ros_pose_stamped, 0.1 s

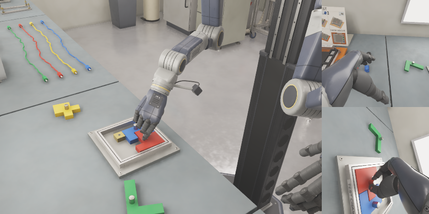R 458 -38 46, 26 -23 -94, 71 70 3, 3, tips 15 34 125, 16 58 126, 6 45 63, -10 43 56, -22 42 51. L 409 409 246, 16 -57 -81, -94 -34 5, 96, tips 15 12 123, 21 -106 124, 4 -106 125, -13 -107 122, -28 -104 102. Base. Camera 828 600 644, -46 -69 -56, -84 55 1
right_pose: {position: {x: 0.4578, y: -0.0376, z: 0.0463}, orientation: {x: 0.384, y: 0.907, z: -0.054, w: 0.166}}
right_gripper: {position: 0.0029}
right_thumb: {thumb_x: 0.0155, thumb_y: 0.0337, thumb_z: 0.1245}
right_index: {index_x: 0.0162, index_y: 0.0584, index_z: 0.1256}
right_middle: {middle_x: 0.0065, middle_y: 0.0447, middle_z: 0.0632}
right_ring: {ring_x: -0.0103, ring_y: 0.0429, ring_z: 0.0558}
right_little: {little_x: -0.0219, little_y: 0.0421, little_z: 0.0511}
left_pose: {position: {x: 0.4095, y: 0.4091, z: 0.2456}, orientation: {x: 0.783, y: -0.539, z: 0.239, w: 0.200}}
left_gripper: {position: 0.0960}
left_thumb: {thumb_x: 0.0150, thumb_y: 0.0120, thumb_z: 0.1231}
left_index: {index_x: 0.0211, index_y: -0.1057, index_z: 0.1242}
left_middle: {middle_x: 0.0040, middle_y: -0.1062, middle_z: 0.1253}
left_ring: {ring_x: -0.0126, ring_y: -0.1069, ring_z: 0.1215}
left_little: {little_x: -0.0282, little_y: -0.1044, little_z: 0.1022}
base: {forward: 0.0000, left: 0.0000, turn_left: 0.000}

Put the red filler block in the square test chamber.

right_pose: {position: {x: 0.4571, y: -0.0376, z: 0.0440}, orientation: {x: 0.384, y: 0.907, z: -0.054, w: 0.166}}
right_gripper: {position: 0.0000}
right_thumb: {thumb_x: 0.0178, thumb_y: 0.0456, thumb_z: 0.1212}
right_index: {index_x: 0.0179, index_y: 0.0461, index_z: 0.1214}
right_ring: {ring_x: -0.0105, ring_y: 0.0431, ring_z: 0.0553}
right_little: {little_x: -0.0215, little_y: 0.0421, little_z: 0.0513}
left_pose: {position: {x: 0.4094, y: 0.4093, z: 0.2456}, orientation: {x: 0.783, y: -0.539, z: 0.240, w: 0.200}}
left_thumb: {thumb_x: 0.0150, thumb_y: 0.0119, thumb_z: 0.1231}
left_index: {index_x: 0.0211, index_y: -0.1056, index_z: 0.1242}
base: {forward: -0.0001, left: 0.0002, turn_left: 0.000}
